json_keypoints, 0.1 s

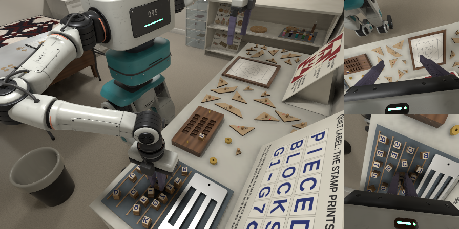R 444 -346 810, 0 0 -100, 96 28 0, 18. L 339 340 1037, 0 0 -100, 0 100 0, 128. Base. Camera 691 -540 1387, -49 56 -67, 77 63 -4
{"right": {"points": [443.5, -345.2, 929.8, 425.5, -351.1, 809.8, 462.1, -340.4, 809.8]}, "left": {"points": [339.2, 340.1, 1157.0, 339.2, 414.1, 1037.0, 339.4, 266.1, 1037.0]}, "base": [0.0, 0.0, 0.000]}

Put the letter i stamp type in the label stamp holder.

{"right": {"points": [443.6, -344.7, 933.4, 428.5, -349.8, 813.4, 459.4, -340.8, 813.4]}}
